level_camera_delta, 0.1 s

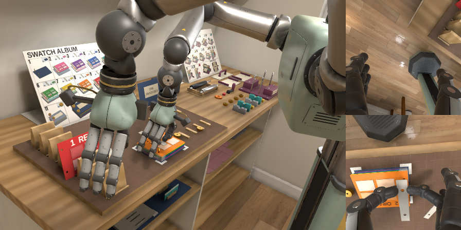R 38 529 890, 2 100 1, -59 2 -81, 13, tips 0 -18 130, 23 78 145, 0 13 131, -23 80 144. L -64 341 487, 0 100 0, 16 0 99, 126, tips 0 76 145, 23 -74 147, 0 -74 147, -23 -74 147. Base. Camera 610, 6 43 90, 99 -14 0

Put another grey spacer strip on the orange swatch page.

R500503499500500500487t500507496i500500500m500491495r500501500 L500500500500500500500 B500500500
